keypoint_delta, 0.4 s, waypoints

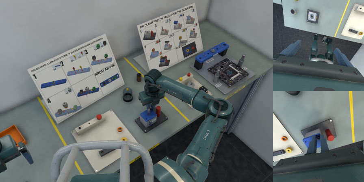R 69 928 694, 0 100 0, 89 0 45, 13. L -359 659 271, 0 100 0, 82 0 57, 110. Base. Camera 1860, 0 76 65, 100 0 0

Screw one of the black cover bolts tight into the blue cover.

R500500500511500506488500494 L500500500 B500500500
